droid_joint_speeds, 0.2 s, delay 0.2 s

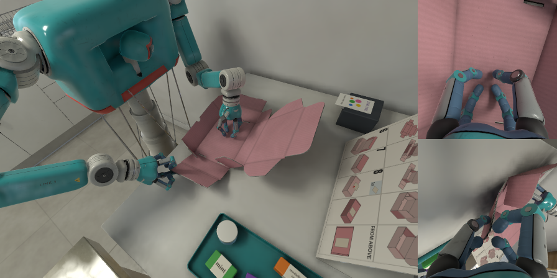R joints 44 71 -80 123 38 -15 32, 387 -181 65, 39 67 -63, 42 49 77, 7, tips 0 -1 124, 19 0 91, 0 19 91, -19 0 91. L joints 22 -5 -15 97 14 -107 88, 425 84 18, 8 -25 -97, -49 -85 18, 27, tips 0 21 123, 21 0 123, 0 -19 123, -19 0 123. Torso joints 501. Base. Camera 720 -349 605, -45 47 -76, 80 59 -11

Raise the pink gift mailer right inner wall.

[-0.04, -0.02, 0.08, 0.04, 0.00, 0.12, 0.03, 0.97, 0.000, 0.000, 0.000, 0.000, 0.000, 0.000, 0.000, 0.000, 0.000, 0.000, 0.000, 0.000, 0.00, 0.00, 0.00, 0.00, 0.00, 0.00, 0.00, 0.68, 0.000, 0.000, 0.000, 0.000, 0.000, 0.000, 0.000, 0.000, 0.000, -0.005, 0.000, 0.000, 0.000, 0.000, 0.000, 0.00]
